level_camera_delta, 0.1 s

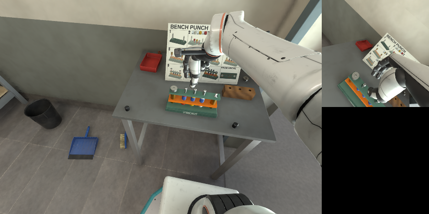R 130 424 499, 1 100 1, -8 -1 100, 42, tips 21 35 177, 34 97 178, 9 98 178, -14 57 93, -30 55 85. Base. Camera 597, 0 78 63, 100 0 0

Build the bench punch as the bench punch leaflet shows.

R550501503499507497501t499500500i500500500m500500500r500500500l500500500 B500500500
